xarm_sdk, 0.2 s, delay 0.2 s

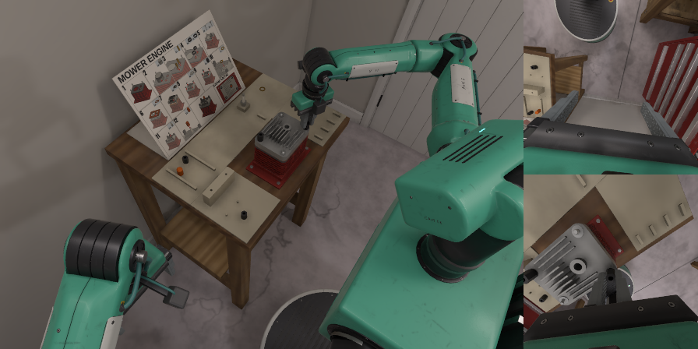R 464 -361 156, 0 0 -100, -44 -90 0, 16. L 420 298 330, 0 0 -100, 0 100 0, 110. Base. Camera 181 337 971, 29 -47 -83, -82 -58 4
right.set_servo_cartesian([463.6, -360.6, 156.0, -180.0, -0.2, -25.9])
right.set_gripper_position(124)
left.set_servo_cartesian([420.2, 297.7, 329.7, 179.9, -0.1, -180.0])
left.set_gripper_position(850)
base.move(0.0, 0.0, 0.0)

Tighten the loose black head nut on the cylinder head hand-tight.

right.set_servo_cartesian([463.3, -360.7, 156.0, -180.0, -0.1, -79.9])
right.set_gripper_position(0)
left.set_servo_cartesian([419.8, 297.8, 329.4, 179.9, 0.0, -180.0])
base.move(0.1, 0.0, 0.0)
